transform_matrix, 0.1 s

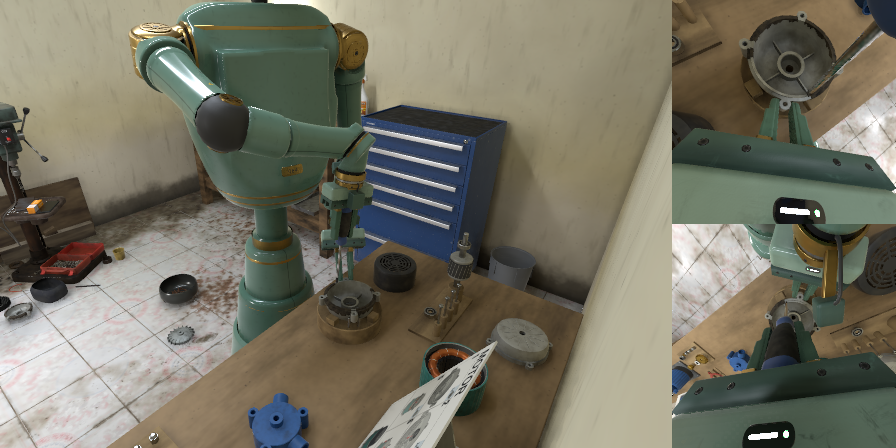R 326 24 227, 0 -13 -99, 6 99 -13, 29. L 312 49 84, 56 -30 -77, -47 -88 0, 15. Base. Camera 971 -456 676, -72 52 -47, 58 82 1
right matrix: -0.998 0.059 -0.004 0.326 0.059 0.990 -0.132 0.024 -0.003 -0.132 -0.991 0.227; gripper: 0.029
left matrix: 0.677 -0.472 0.565 0.312 -0.363 -0.882 -0.302 0.049 0.640 -0.001 -0.768 0.084; gripper: 0.015
base: 0.000 0.000 0.000

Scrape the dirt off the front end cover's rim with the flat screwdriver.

right matrix: -0.997 -0.080 0.014 0.324 -0.081 0.987 -0.140 0.014 -0.003 -0.140 -0.990 0.218; gripper: 0.019
left matrix: 0.676 -0.471 0.567 0.312 -0.361 -0.882 -0.302 0.050 0.642 0.000 -0.766 0.085; gripper: 0.000
